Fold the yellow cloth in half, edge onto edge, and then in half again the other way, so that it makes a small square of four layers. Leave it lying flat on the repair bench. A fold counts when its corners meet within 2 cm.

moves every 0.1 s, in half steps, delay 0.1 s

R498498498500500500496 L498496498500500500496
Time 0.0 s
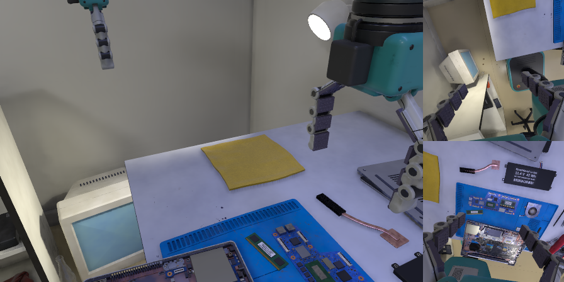C529 R541553321500600500535500406116e457446274 L444540411500600500535500406116e386433335

R495500510500496500500 L512502499500504500500
R491508529500490500488 L532510503500510500488
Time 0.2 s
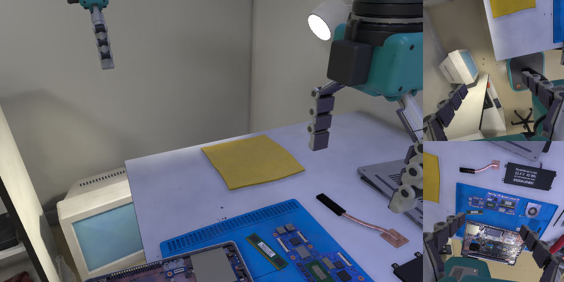C529 R541553321500600500535500406116e457446274 L444540411500600500535500406116e386433335

R487516557500480500500 L562524508500520500500
R482526583500470500489 L587536512500530500489
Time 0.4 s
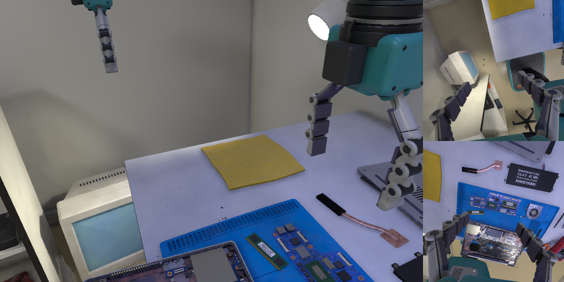C529 R540554324500600500538500407104e457447275 L447541411500600500532500405104e387433337

R479534602500460500500 L609546514500540500500
R475540614500454500487 L621554515500546498487
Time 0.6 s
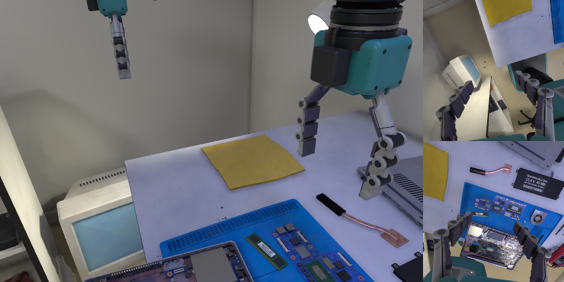C529 R539556331500600500546500411092e459449278 L455545412499600500522500403092e392433342

R473542620502450500500 L629558516500550498500
R471544622502446500485 L629562516500554498485
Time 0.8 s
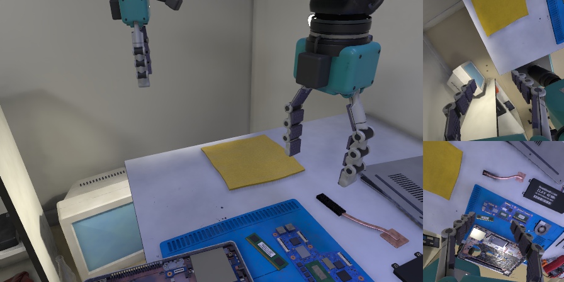C529 R537560341500600499558499419081e460452283 L466550414499600500509500400081e399435349

R471546620502442500500 L629564516500558498500
R473550618502438500482 L627568514500562498482
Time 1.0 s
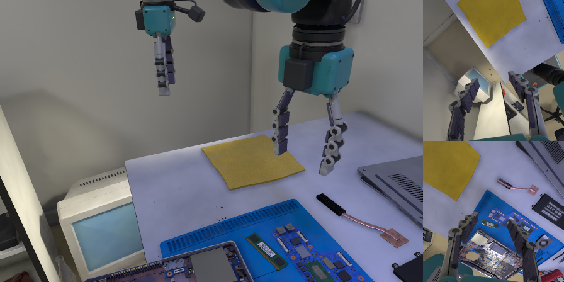C529 R534564352500600499571500430067e462456289 L477556415499600500492500400067e408438355

R475552614502434500500 L623570513500566498500
R476554606502430500484 L617572513500568498484
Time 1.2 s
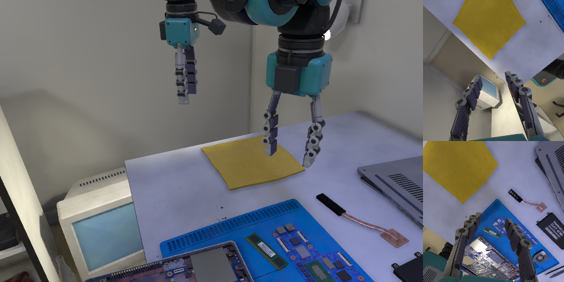C529 R532569363500600499583500444052e463461295 L488562417499600500474500403052e417443361

R477552596502428500500 L603572512500570498500
R478552582502428500500 L591570510500570498500
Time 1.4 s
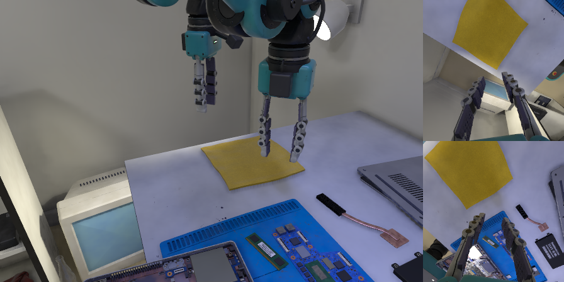C529 R530574372500600499593500463040e464466301 L499569418499600500454500411040e426449365

R484550569502428500500 L574568509500572498500
R487548555502428500500 L560566506500572498500
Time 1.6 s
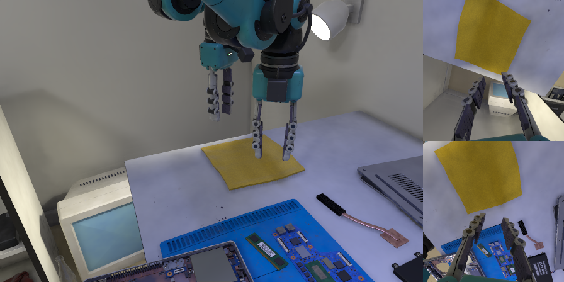C529 R529578378500600499598500479040e465472306 L505574419499600500441499419040e433455368

R490544539502432500500 L544560504500566498500
R492538525502440500500 L528552503500560498500
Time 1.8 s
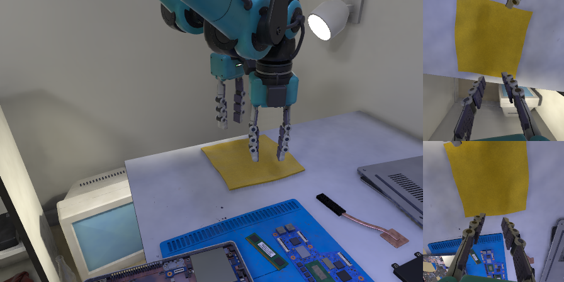C529 R528582383500600500600500500040e465477310 L510580420499600500425499434040e439461371

R495528512500452500500 L514538499500548498500
R495518506500464498500 L506526499500536500500
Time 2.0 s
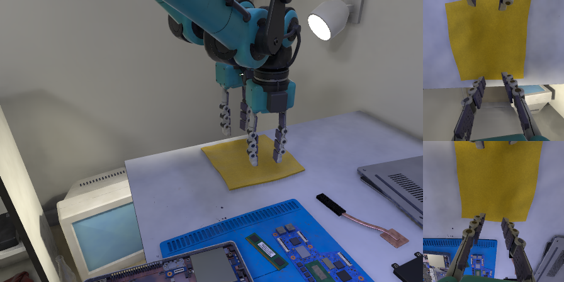C529 R527587386499600500597501523040e466481312 L514586420500600500412500453040e442465372

R498510500500478498500 L502514498502522500500
hold
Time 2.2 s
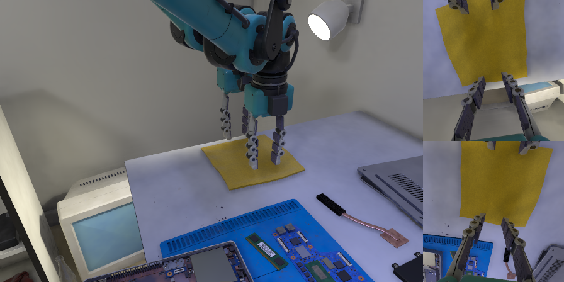C529 R527588387500600499595501531040e466482313 L514588420500600499408500460040e443467373

hold
hold
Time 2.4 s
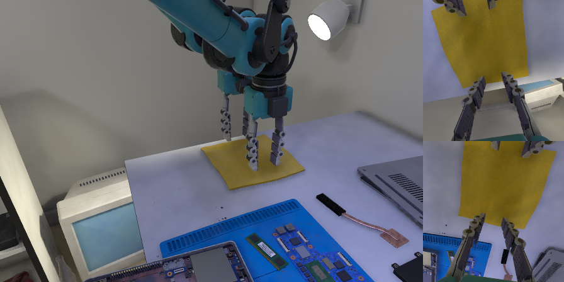C529 R527589387500600500593500536040e466483313 L514589420500600500406500465040e444468373

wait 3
R498492496 L498494496
L498492496
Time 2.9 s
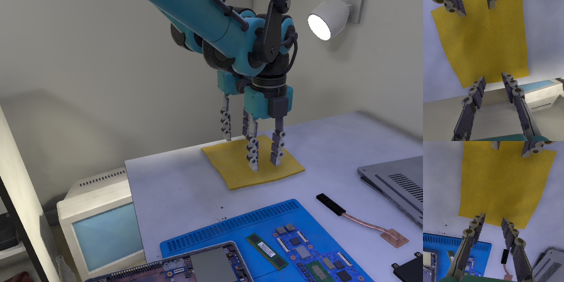C529 R527589387500600500594500535040e466483313 L514589420500600500406500465040e444468373

hold
hold
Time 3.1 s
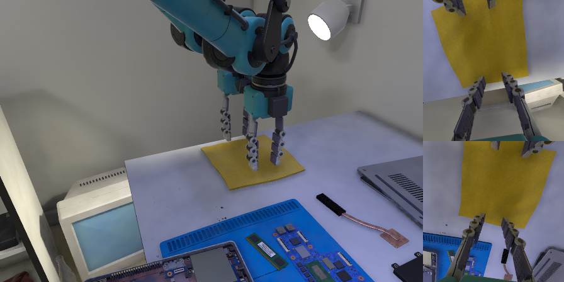C529 R527589387500600500594500535040e466482313 L514589420500600500406500465040e444468373

hold
R500506500 L498506500
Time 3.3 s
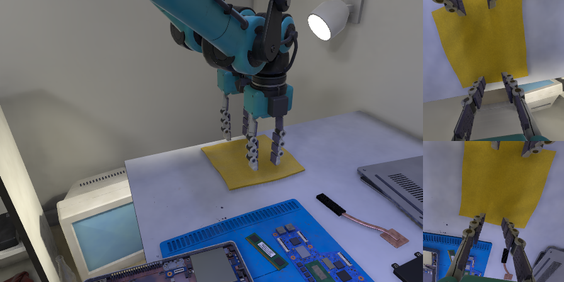C529 R527589387500600500594500535040e466482313 L514589420500600500406500465040e444467373

R500516500 L498516502
R502526498 L500526502
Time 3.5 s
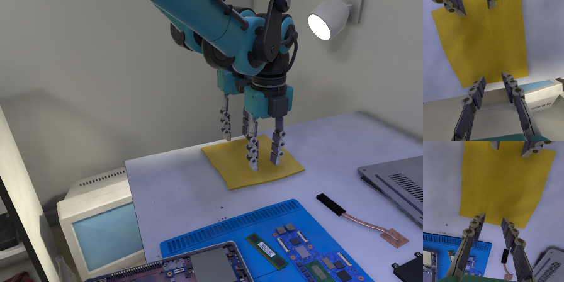C529 R527589387500600500594500535040e466482313 L514589420500600500406500465040e444468373

R502530498 L500528502
R500524498 L500524500
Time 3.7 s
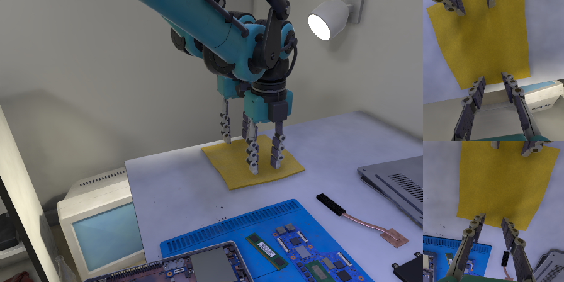C529 R527592387500600500594500535040e467484313 L514592421500600500406500465040e445469374

R498518498 L496516498
R488508495 L488508495
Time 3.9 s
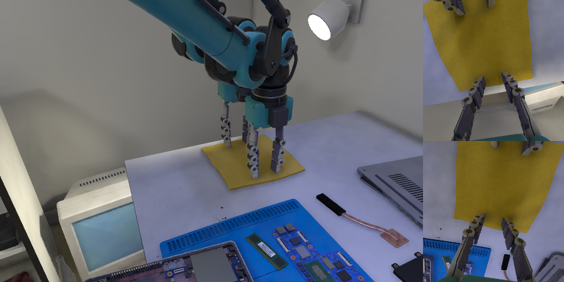C529 R527595387500600500594500535040e467486314 L514595421500600500406500465040e446471375

R477502490 L477502490
R459500482 L459500484
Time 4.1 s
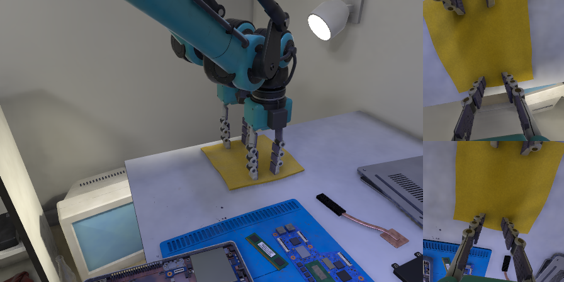C529 R527595387500600500594500535040e467486314 L514595420500600500406500465040e446471375

R446500479 L448500479
R444500477500498502500 L446500479
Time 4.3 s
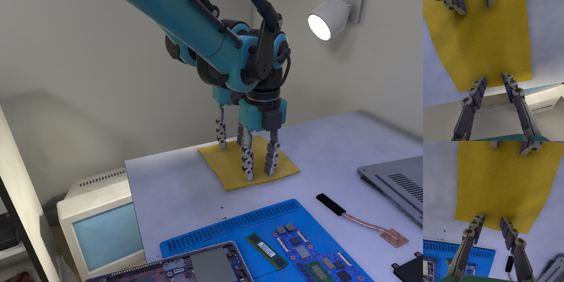C529 R523595385501600500594499535040e466484314 L510595419500600500406500465040e445470375

R453498482 L453498482
R473488487 L473488489
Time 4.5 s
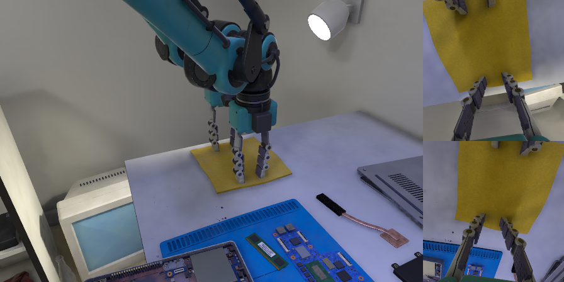C529 R518595384501600500593499536040e464480313 L506595417500600501406501465040e443467374

R494474497 L494474497498500502500
R527462509500500504500 L527460509498500504500
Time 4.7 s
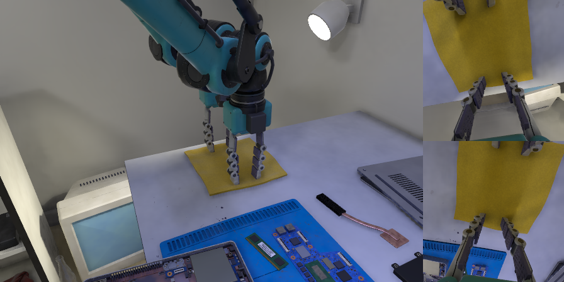C529 R516595383500600500593500536040e463478312 L504595417500600500406500465040e442465374

R558454521498500504500 L556454519498500504500
R589466532497500506500 L590464528497500506500
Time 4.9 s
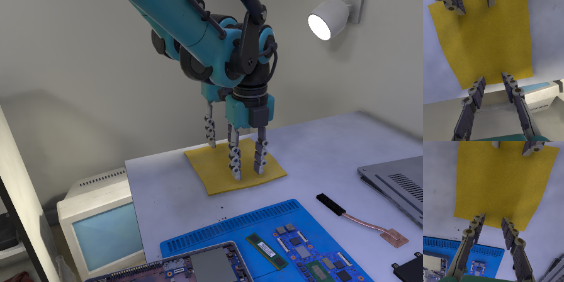C529 R518592383500600500593500536040e463477312 L505592417500600500406500465040e441465373

R603482540497500506500 L605482536
R595498535 L595496533500500504500
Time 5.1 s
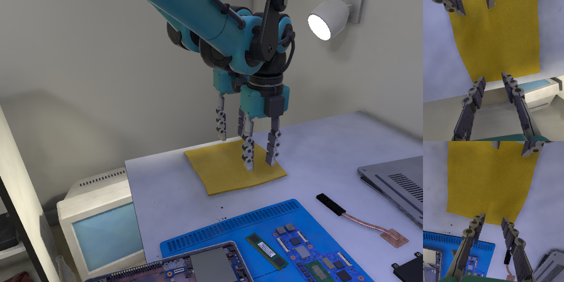C529 R524589386498600499593502536040e466482313 L511589420498600499406498465040e443467373

R572504525500500504500 L570504525500500504500
R539502512 L539502512
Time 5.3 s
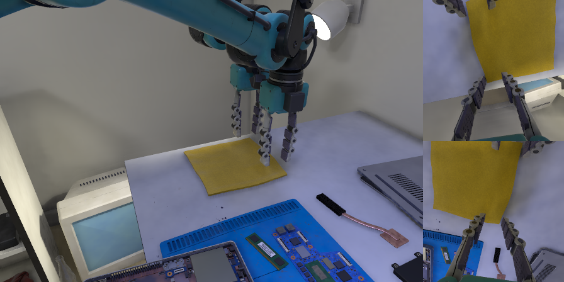C529 R535589390495600497593505536040e470492314 L523589424496600498407495465040e447473375

hold
hold
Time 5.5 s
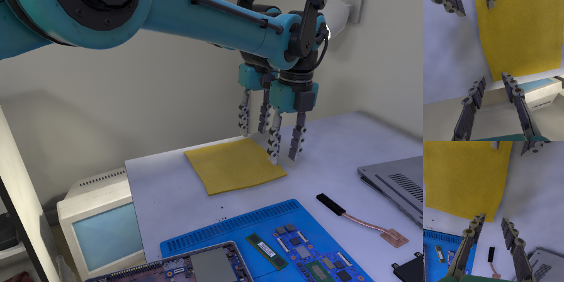C529 R539589392494600497593506536040e473500315 L526589425494600498407494465040e450478376

hold
hold
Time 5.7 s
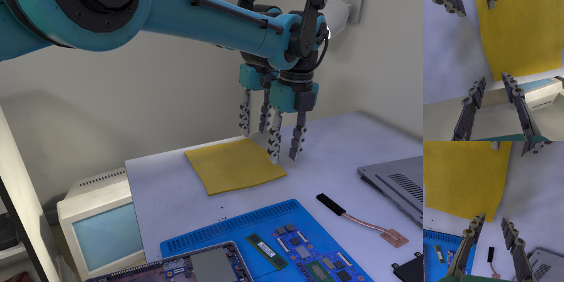C529 R539589392494600498593506536040e473500315 L526589425495600498407494465040e450478376

R496506496500502500500 L496506498500500502500
R491514493500502502500 L492514497
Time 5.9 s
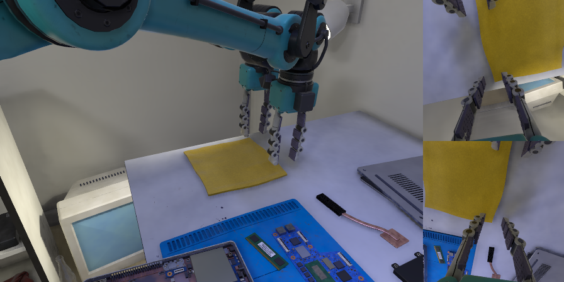C529 R539589392495600498593506536040e473500315 L526589425495600498407495465040e450478376

R489524493500502504500 L490524497498500504500
R491528493499502506500 L492526497498502504500
